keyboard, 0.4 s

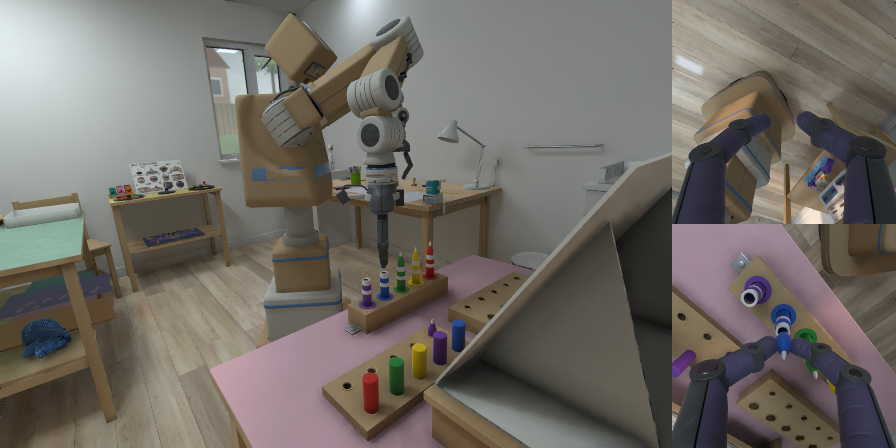R 81 234 623, 0 100 0, 15 0 99, 9, tips 0 -13 145, 0 12 146. L 250 167 1377, 0 100 0, 91 0 -41, 23, tips 0 20 146, 0 -20 147. Base. Camera 364, -2 25 97, 100 6 0

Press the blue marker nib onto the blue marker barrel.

R> d1 f9 x9
